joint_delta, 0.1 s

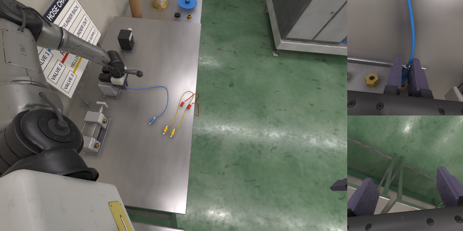R joints 75 37 -74 88 78 -97 48, 590 -220 287, 0 0 -100, 0 -100 0, 94. L joints 27 93 -79 94 -93 39 -36, 248 633 57, -2 2 -100, -64 -76 0, 14. Torso joints 491. Base. Head 58 64. Camera 194 51 769, 23 37 -90, 85 -53 0

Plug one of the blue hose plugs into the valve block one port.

R497500500507501501507500 L492513491494509495486487 B500500500 E500500
